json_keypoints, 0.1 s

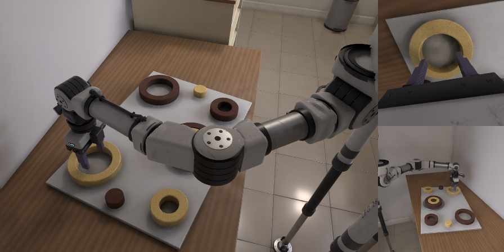R 842 199 63, 0 0 -100, 0 -100 0, 66. Base. Camera 432 614 732, 21 -67 -72, -94 -33 3
{"arm": {"points": [842.2, 198.8, 182.8, 842.3, 242.0, 62.8, 842.3, 156.0, 62.7]}, "base": [0.0, 0.0, 0.000]}

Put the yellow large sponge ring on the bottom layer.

{"arm": {"points": [842.5, 198.2, 180.2, 842.7, 241.5, 60.3, 842.6, 155.5, 60.1]}, "base": [-0.1, 0.1, 0.000]}
